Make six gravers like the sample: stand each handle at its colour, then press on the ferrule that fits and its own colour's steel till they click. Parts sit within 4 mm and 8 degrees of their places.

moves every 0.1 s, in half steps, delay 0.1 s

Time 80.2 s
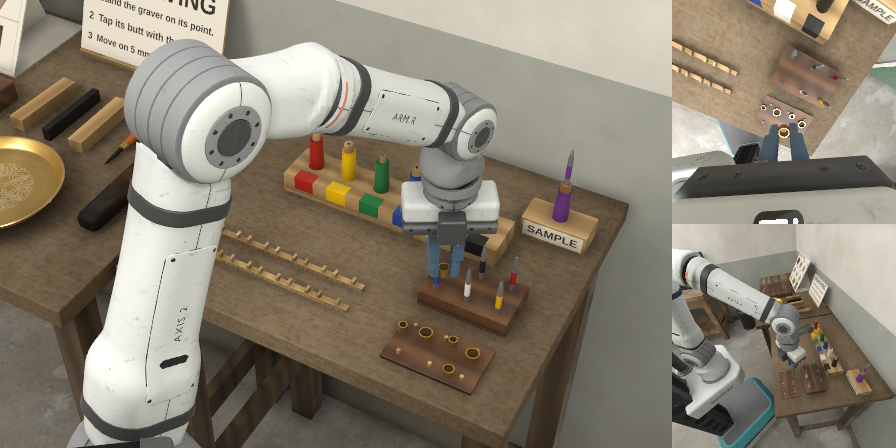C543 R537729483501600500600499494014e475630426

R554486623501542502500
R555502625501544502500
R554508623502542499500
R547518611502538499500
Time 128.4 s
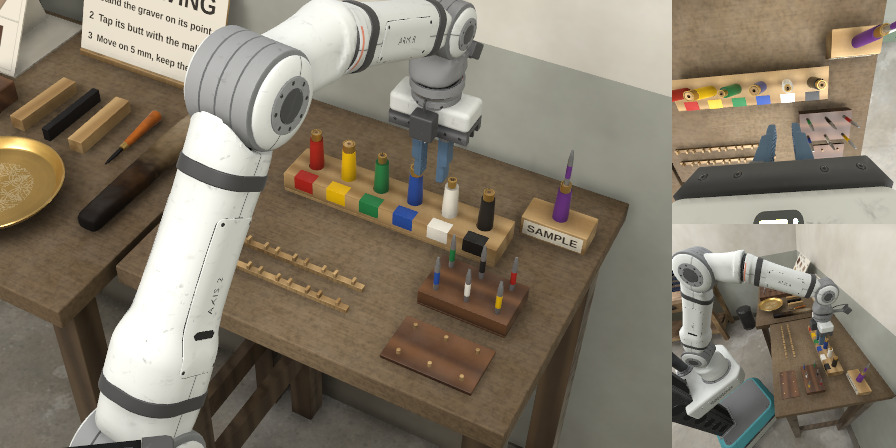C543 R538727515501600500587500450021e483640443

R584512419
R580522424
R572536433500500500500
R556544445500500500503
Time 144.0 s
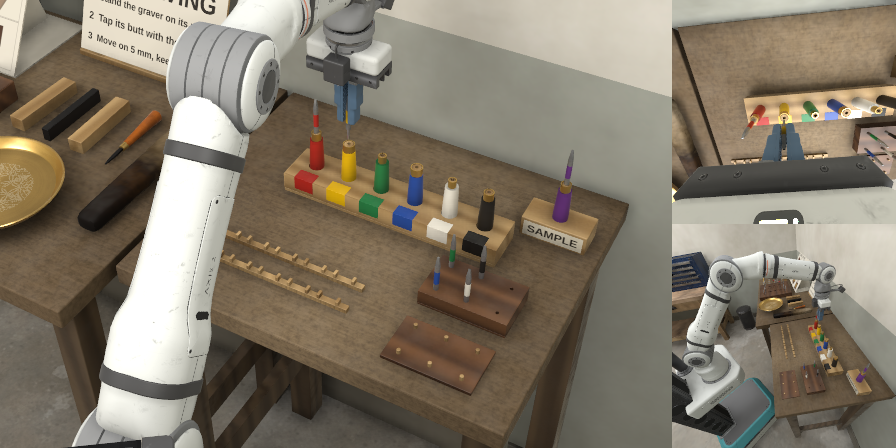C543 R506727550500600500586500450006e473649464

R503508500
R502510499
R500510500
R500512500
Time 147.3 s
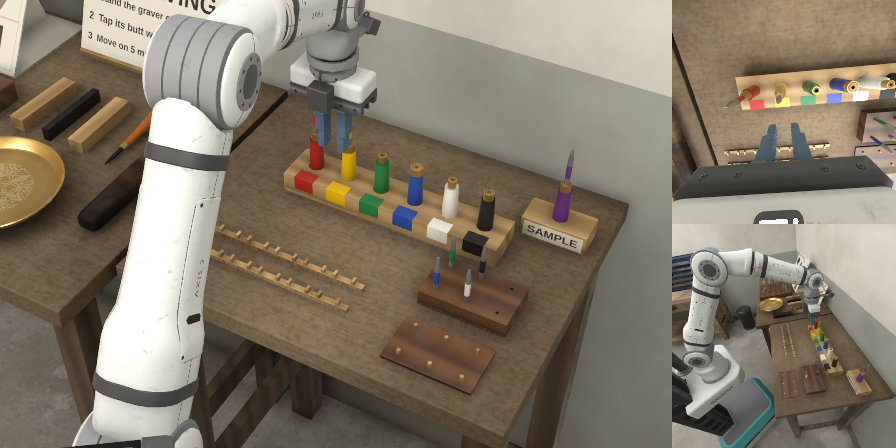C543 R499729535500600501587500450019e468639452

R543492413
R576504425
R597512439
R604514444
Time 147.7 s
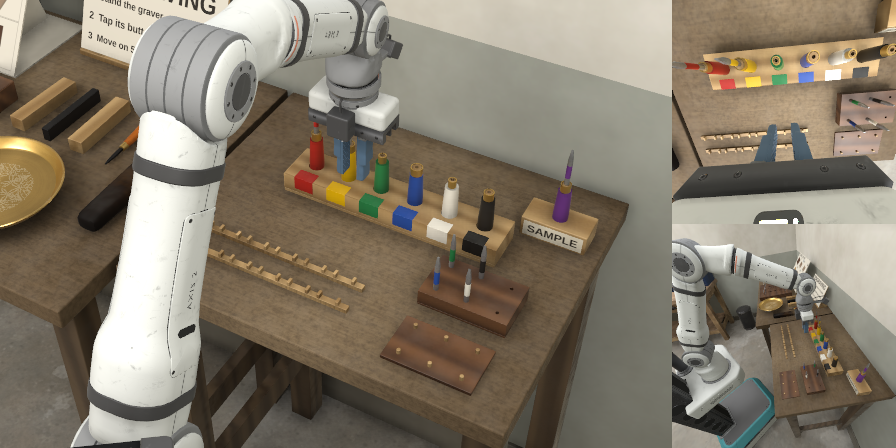C543 R512729519500600500586500450019e471635442

R603514447
R603518447
R598522450
R586528458
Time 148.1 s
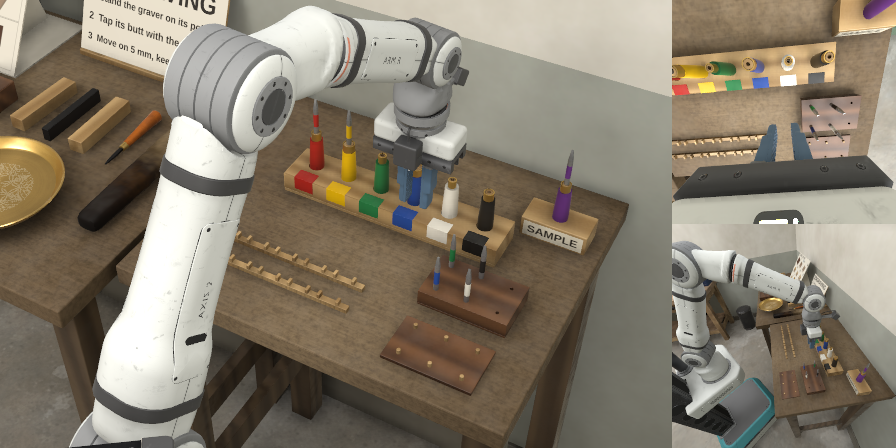C543 R533733508500600500587500450019e480637441

R559532469
R532530482
R512518493
hold
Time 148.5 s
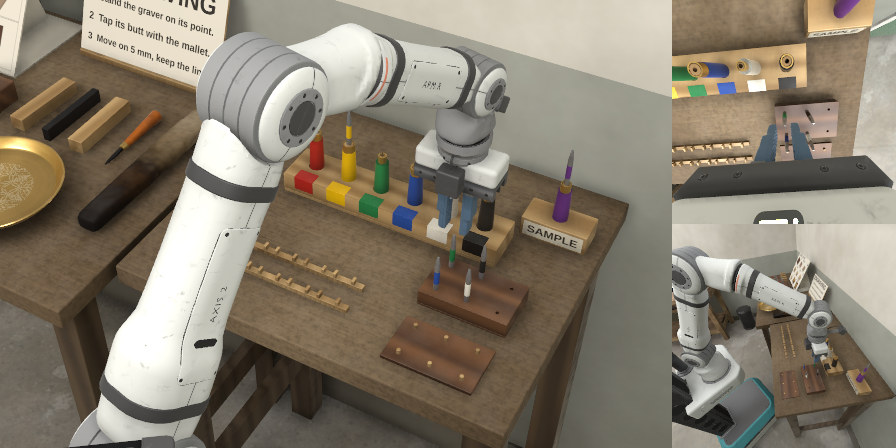C543 R541738504500600500587500450019e485639441

hold
R498502501
R498512501
R498526501
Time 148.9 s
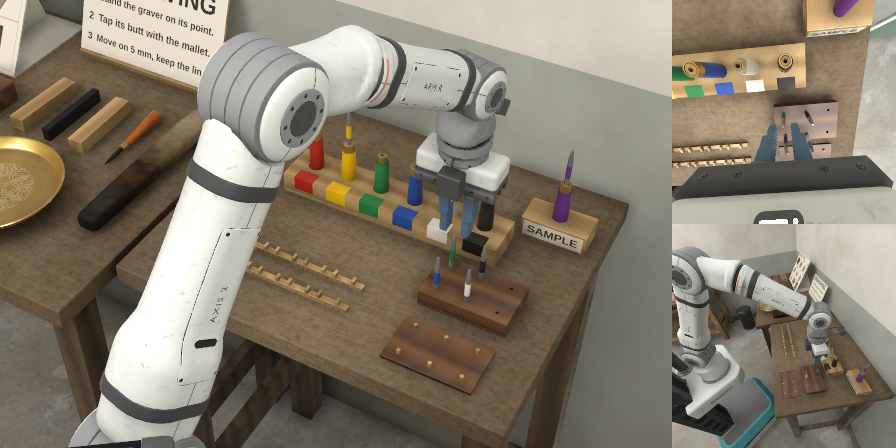C543 R541739504500600500587500450019e485639441

R498540501
R498546501
R500544500
R500538500
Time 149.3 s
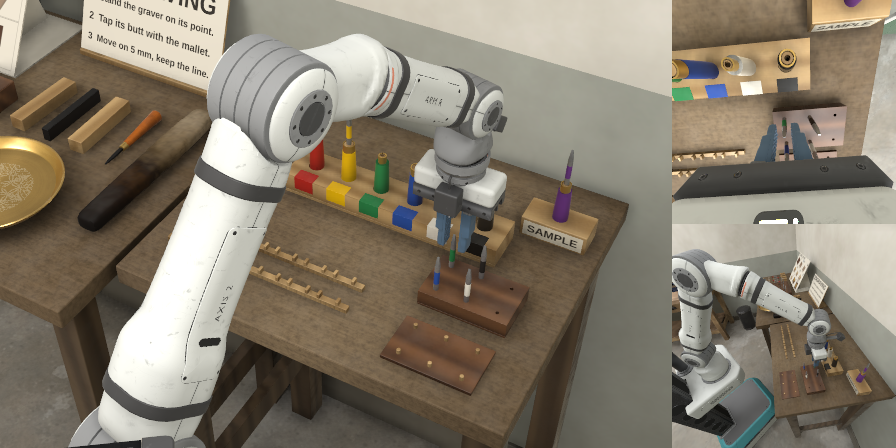C543 R541748504500600500587500450019e487642444

R499526498
R500514500
hold
hold
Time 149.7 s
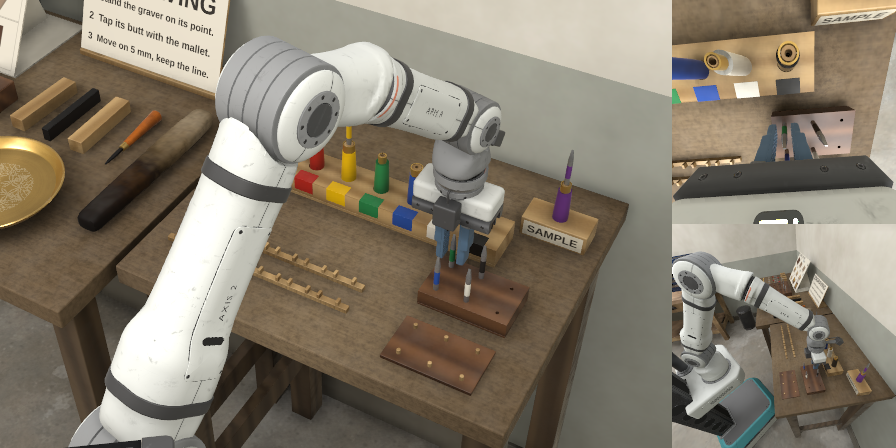C543 R541752504500600500587500450019e489643445

R500500500500500500481
hold
hold
hold
hold
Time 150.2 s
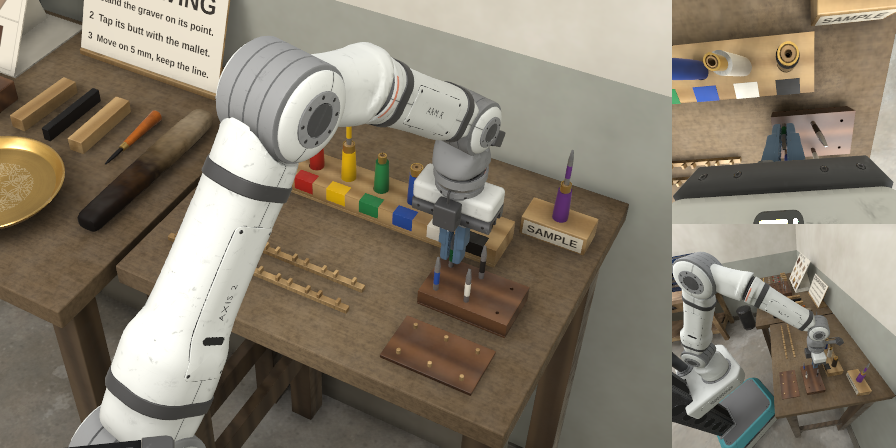C543 R541752504500600500587500450007e489643445

hold
R500496500
R500482500
R500462500
R495432504
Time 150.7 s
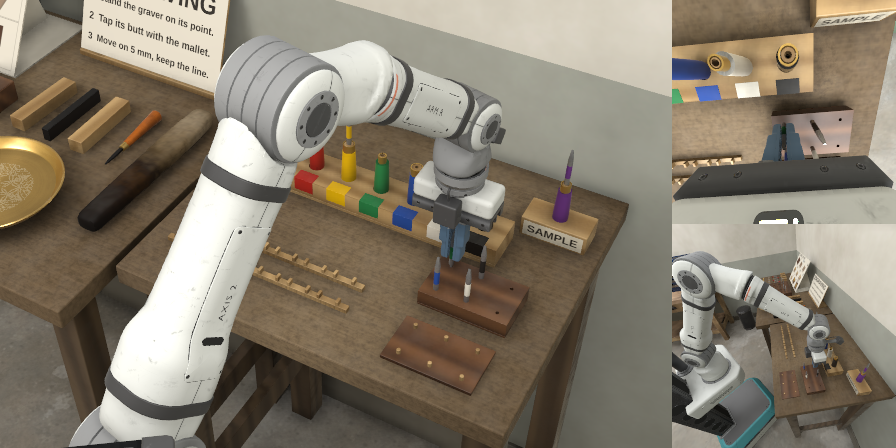C543 R541748504500600500587500450006e488642444

R489410511
R471404531
R454414551
R436434571
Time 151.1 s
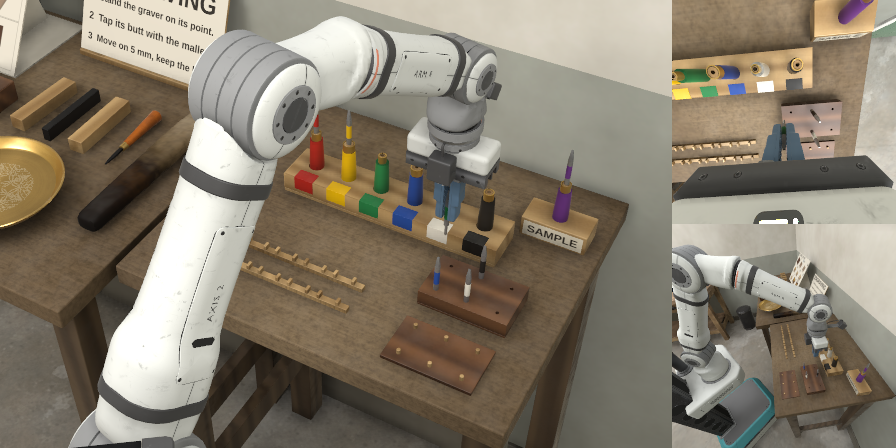C543 R537732508500600500586500450006e483638441

R428452580
R426468587
R432480592
R449498596
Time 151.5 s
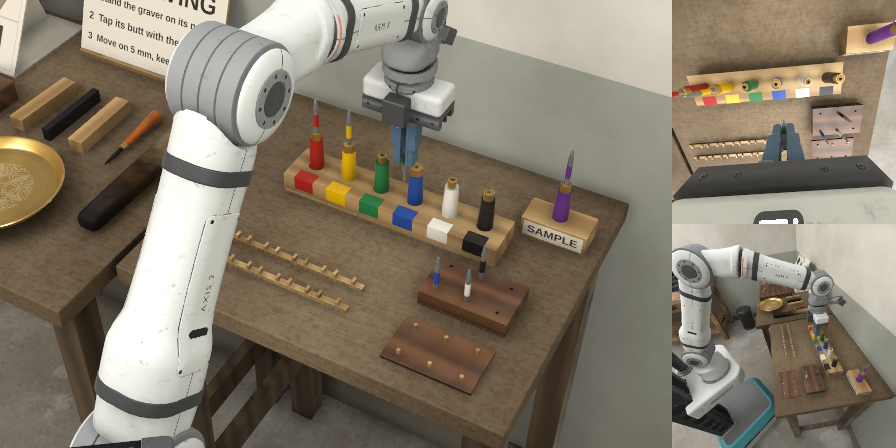C543 R521723527501600500586499450006e476640449

R467514594
R488522575
R503522549
R506512521
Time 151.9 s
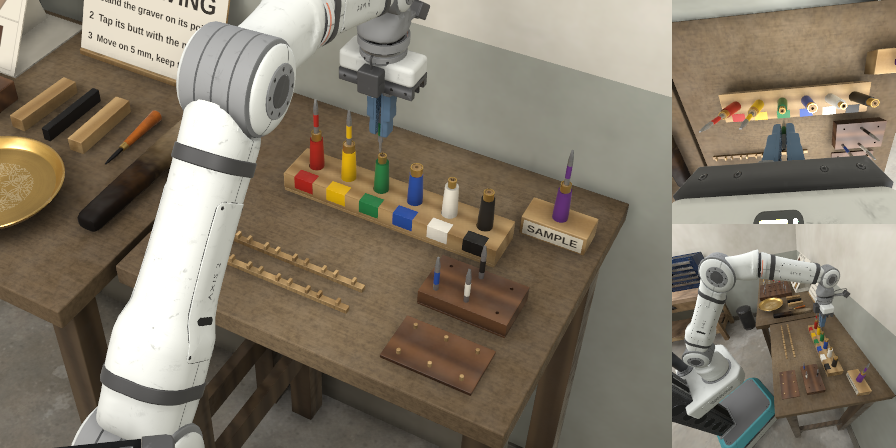C543 R518726542500600499586500450006e478648460

hold
R500500500
hold
hold
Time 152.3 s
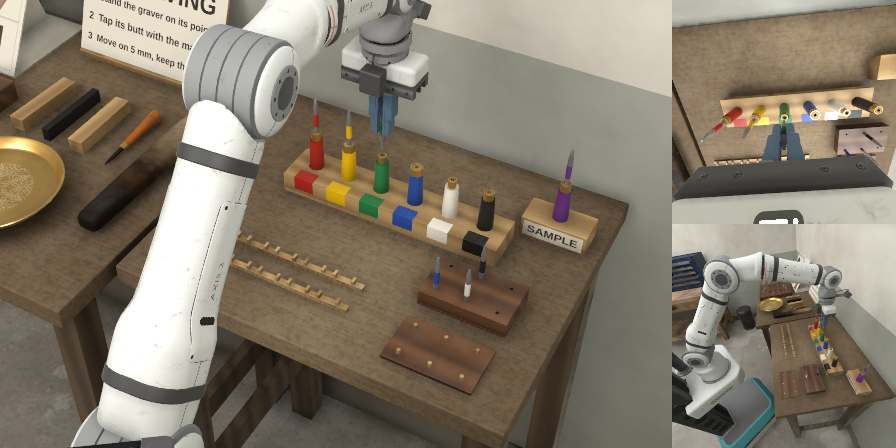C543 R518727543500600500586500450006e478648461

hold
R503502500
R503506500
R503508500
R500510500
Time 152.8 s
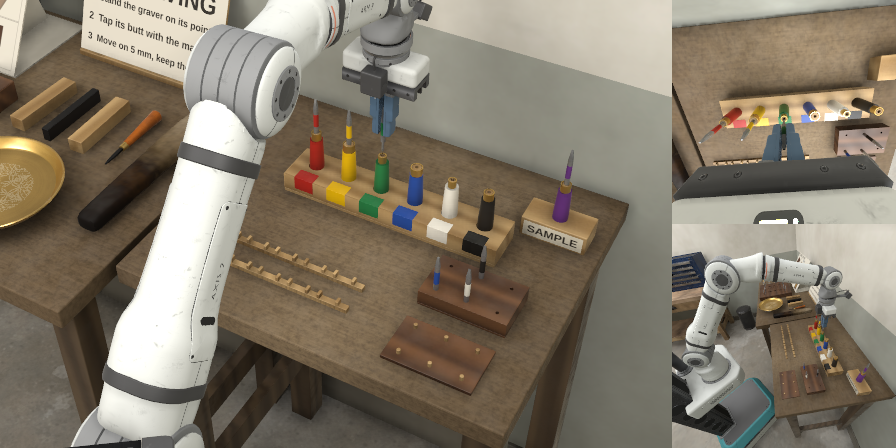C543 R518727543500600500586500450006e479649461

R500512500
R499512498
R499510498
R500510500
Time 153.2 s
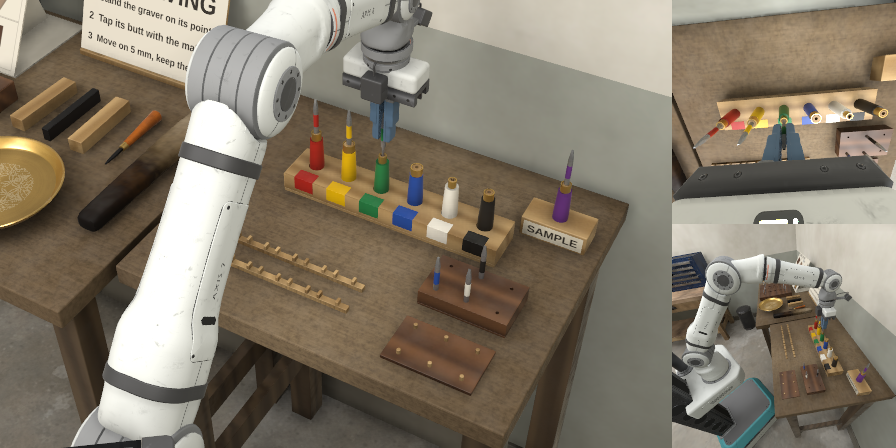C543 R518730543500600500586500450006e479649461

R500512500
R500512500
R500512500
R500512500
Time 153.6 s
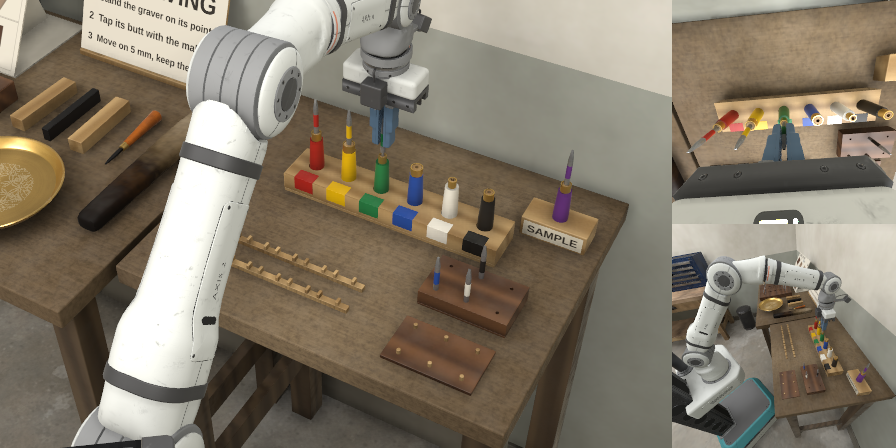C543 R518732543500600500586500450006e479649462

R500512500
R500512500
R500514500
hold
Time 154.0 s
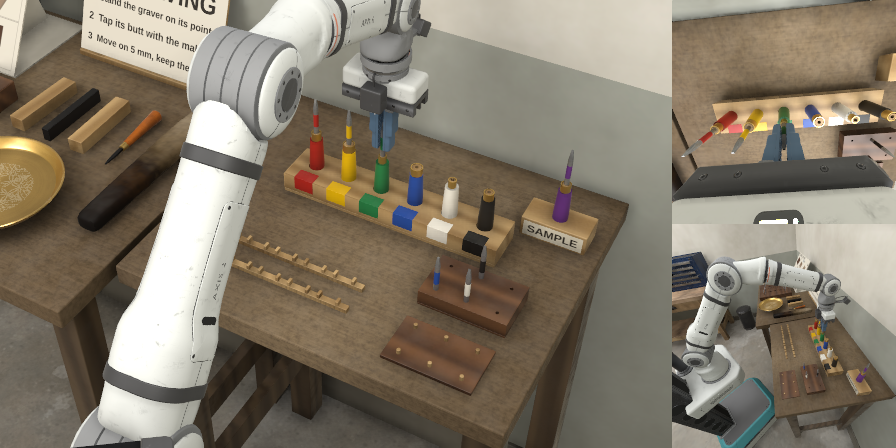C543 R518734543500600500586500450006e479650462

R500512500
R500508500
R500502500
R500500500
hold
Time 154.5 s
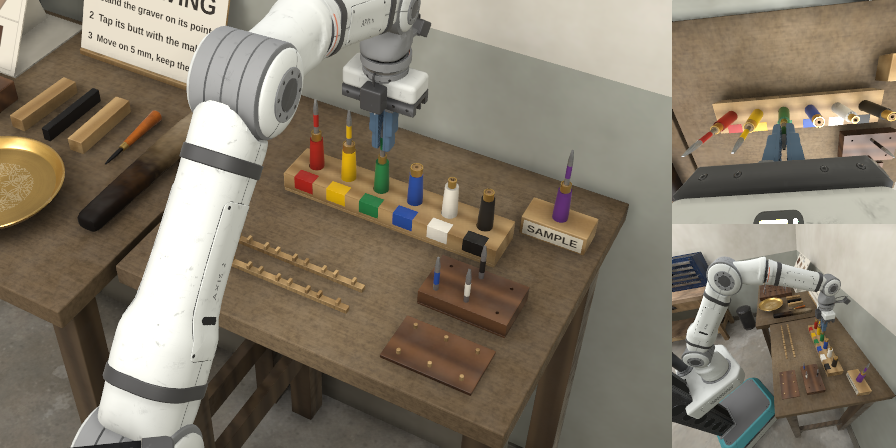C543 R518734543500600500586500450006e479650462

hold
R500500500500500500514
R500500500500500500513
hold
hold
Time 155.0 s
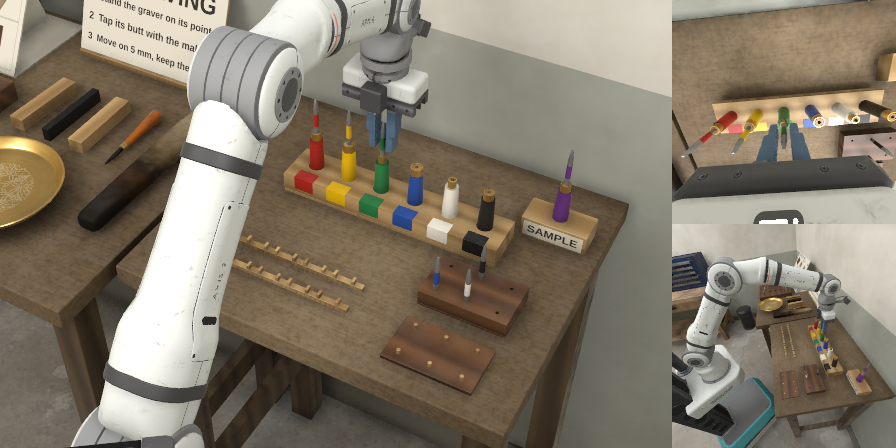C543 R518734543500600500586500450019e479650462

R499498496
R491494482
R479488463
R465478439
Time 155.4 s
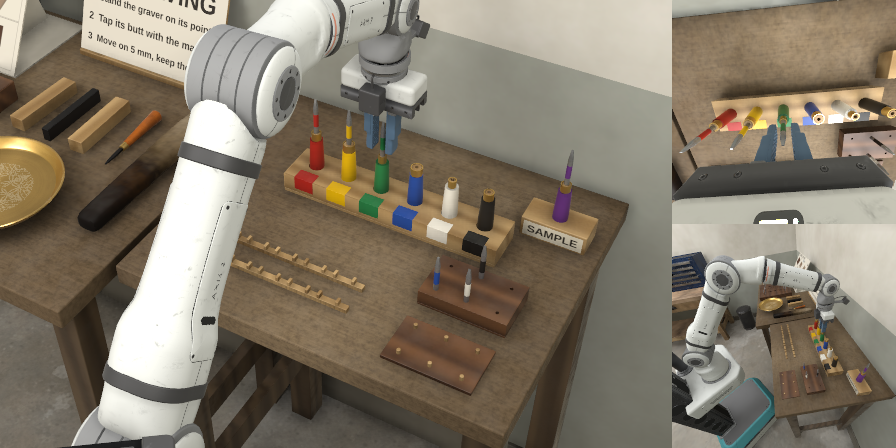C543 R516733540500600500586500450019e477647459

R461470418
R474464399
R497464393
R531468397
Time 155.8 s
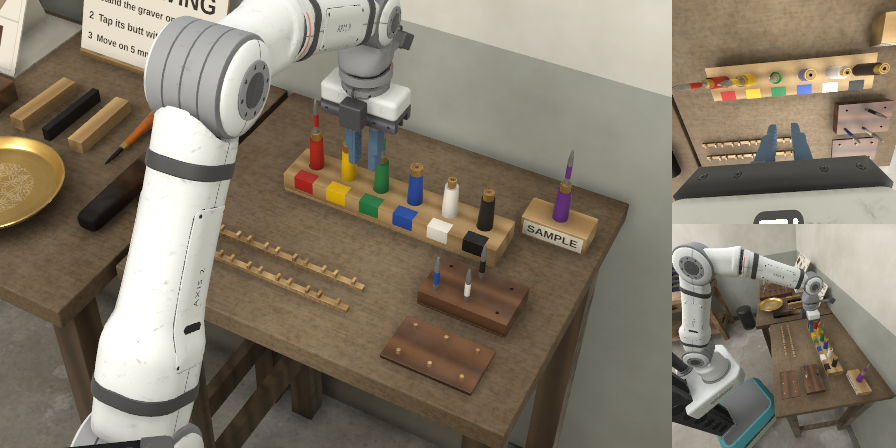C543 R511727524500600500587500450019e472638447

R558474406
R576476412
R580484417
R576504425
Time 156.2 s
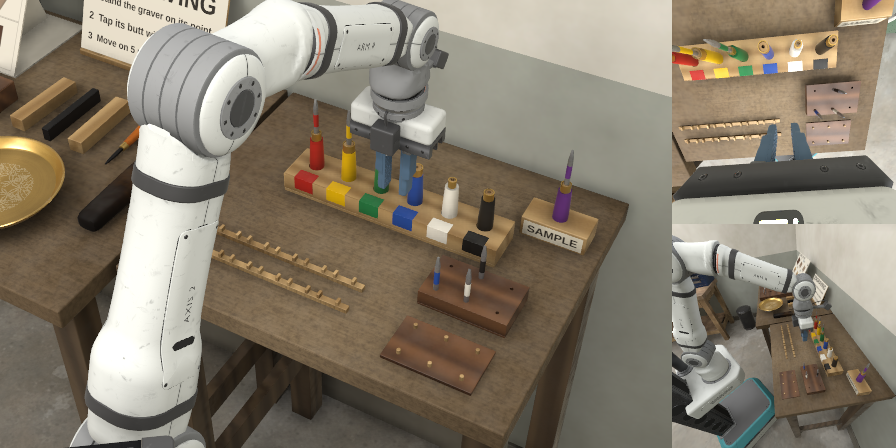C543 R525721503500600501587500450019e472631432

R567532437
R546562459
R525578477
R508572491
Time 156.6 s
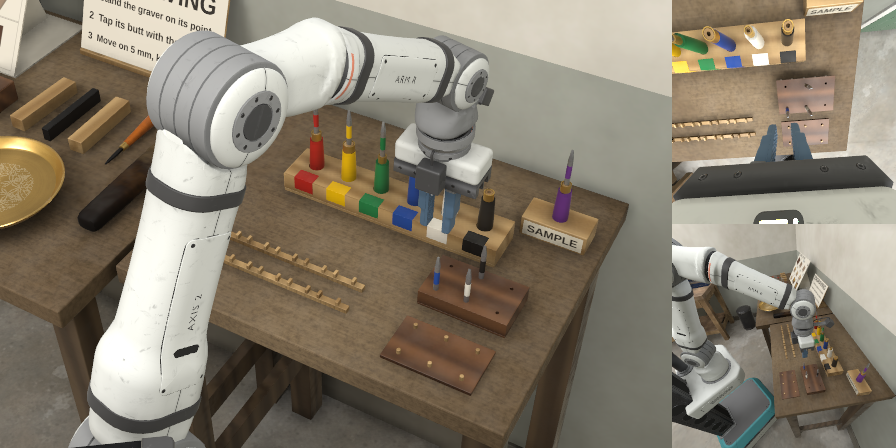C543 R534730494500600500587500450019e476632431

R502548496
R500522500
R500506500
hold
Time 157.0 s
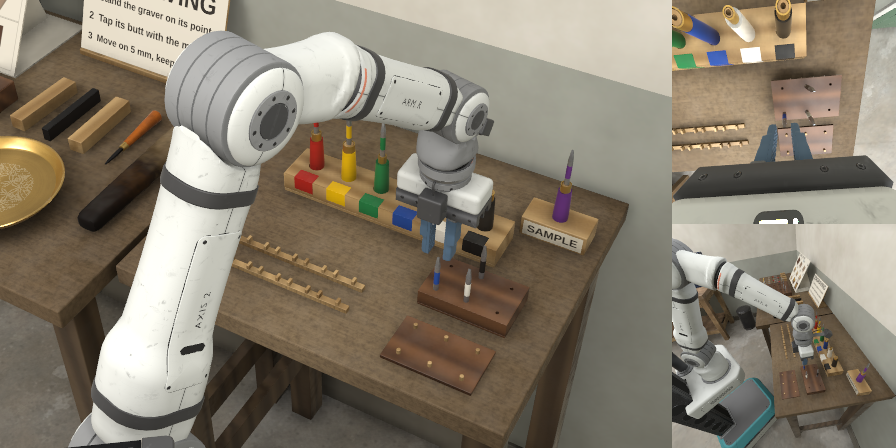C543 R535739493500600500587500450019e479634434

hold
R500512500
R500526500
R502540499
R502546499
